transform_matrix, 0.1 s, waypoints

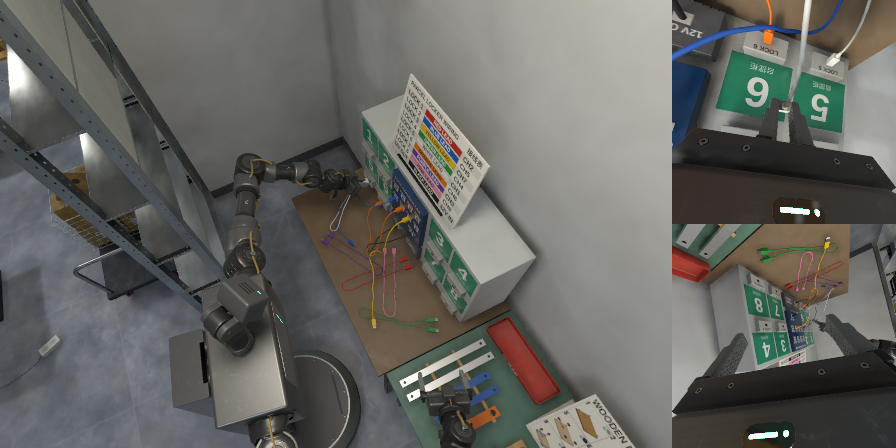R 540 -171 319, 18 80 -57, -98 22 0, 110. L 548 654 195, 71 20 -67, -27 96 0, 15. Base. Camera 308 -339 1643, 5 50 -86, 96 -26 -10
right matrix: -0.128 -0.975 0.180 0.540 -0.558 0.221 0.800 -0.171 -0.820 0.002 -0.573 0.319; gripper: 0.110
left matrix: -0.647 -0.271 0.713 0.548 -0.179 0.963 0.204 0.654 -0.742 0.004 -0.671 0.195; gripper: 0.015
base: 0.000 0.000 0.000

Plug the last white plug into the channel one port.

left matrix: -0.658 -0.308 0.687 0.549 -0.212 0.951 0.223 0.636 -0.723 0.002 -0.691 0.219; gripper: 0.000
